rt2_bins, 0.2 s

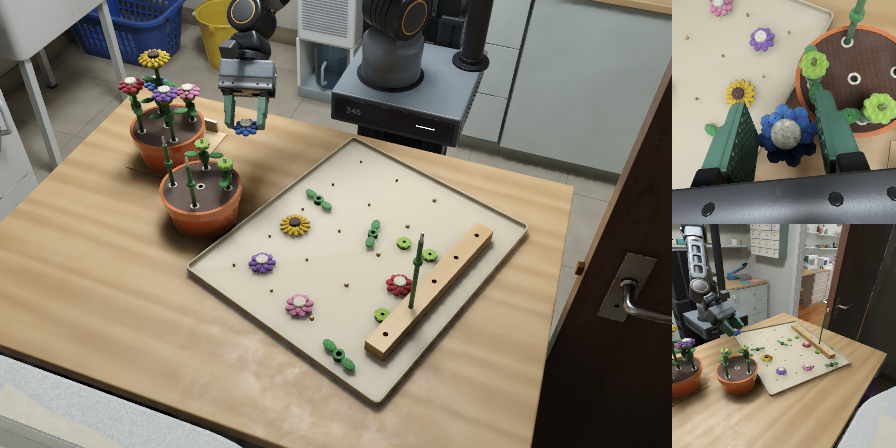R 532 -138 181, 75 23 -63, 29 -96 0, 45. Base. Camera 1383 331 898, -66 -23 -71, -34 94 2

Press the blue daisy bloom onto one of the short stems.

0 143 98 137 129 128 109 164 128 128 128
